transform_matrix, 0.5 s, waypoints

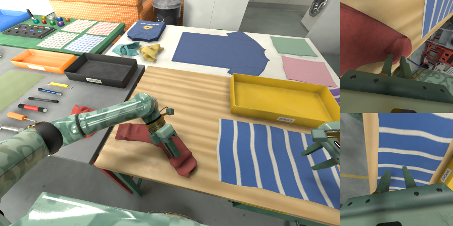R 353 -375 982, 0 0 -100, 95 31 0, 33. L 343 33 886, -40 -56 -72, -41 -59 69, 20. Base. Head 10 52. Camera 127 13 1406, 61 11 -79, 17 -99 0
right matrix: -0.310 0.951 0.001 0.353 0.951 0.310 -0.001 -0.375 -0.001 0.001 -1.000 0.982; gripper: 0.033
left matrix: 0.819 -0.408 -0.405 0.343 -0.574 -0.593 -0.564 0.033 -0.010 0.694 -0.720 0.886; gripper: 0.020
base: 0.000 0.000 0.000
head: 0.173 0.907

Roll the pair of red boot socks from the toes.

right matrix: -0.309 0.951 0.001 0.353 0.951 0.309 -0.003 -0.375 -0.003 0.001 -1.000 0.982
left matrix: 0.819 -0.410 -0.401 0.359 -0.574 -0.594 -0.564 0.056 -0.007 0.692 -0.722 0.904
